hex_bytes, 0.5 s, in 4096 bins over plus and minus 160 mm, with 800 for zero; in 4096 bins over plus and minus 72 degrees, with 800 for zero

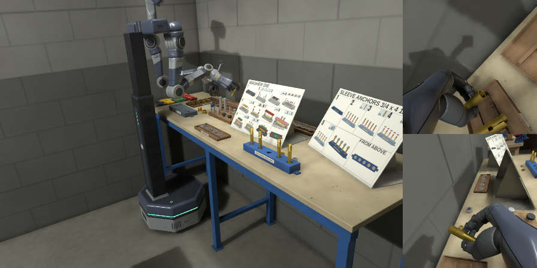R 209 435 1973, 64 70 31, 44 1 -90, 8, tips 15 32 125, 24 55 126, 6 57 125, -10 43 56, -22 42 51. L 52 542 2304, -12 97 23, -87 1 -49, 14, tips 15 -32 124, 24 -60 126, 6 -62 125, -10 -43 56, -22 -41 51. Base. Camera 595, -3 35 93, 100 8 0

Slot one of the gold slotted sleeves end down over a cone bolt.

800800800800800800FFF8008008008008008008008008008008008008008008006A581C69984187A6FAFF1800800800800800800800800800800800800800800800800800800
